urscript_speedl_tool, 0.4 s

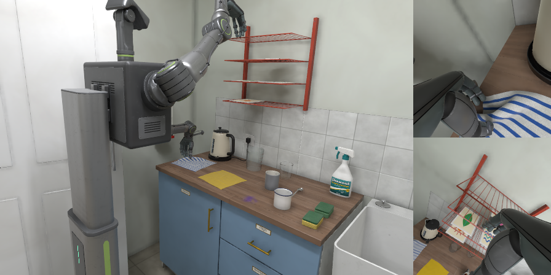R 124 -219 1529, 0 100 0, 71 0 71, 114, tips 18 -13 147, 25 124 148, 5 125 149, -15 125 145, -33 123 122. L -110 607 1864, 5 98 -19, 26 -20 -95, 45, tips 18 -24 148, 25 -87 149, 5 -87 149, -15 -88 145, -33 -90 130. Camera 1497, 1 24 97, 100 -3 0

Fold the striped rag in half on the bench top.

speedl(in_tool([0.000, 0.000, 0.000, 0.00, 0.00, 0.00]), a=5) # right
rq_move(0) # right
set_thumb([0.000, 0.000, 0.000]) # right
set_index([0.000, 0.000, 0.000]) # right
set_middle([0.000, 0.000, 0.000]) # right
set_ring([0.000, 0.000, 0.000]) # right
set_little([0.000, 0.000, 0.000]) # right
speedl(in_tool([0.001, -0.002, 0.004, 0.00, 0.00, 0.00]), a=5) # left
rq_move(154) # left
set_thumb([0.000, 0.000, 0.000]) # left
set_index([0.000, 0.000, 0.000]) # left
set_middle([0.000, 0.000, 0.000]) # left
set_ring([0.000, 0.000, 0.000]) # left
set_little([0.000, 0.000, 0.000]) # left
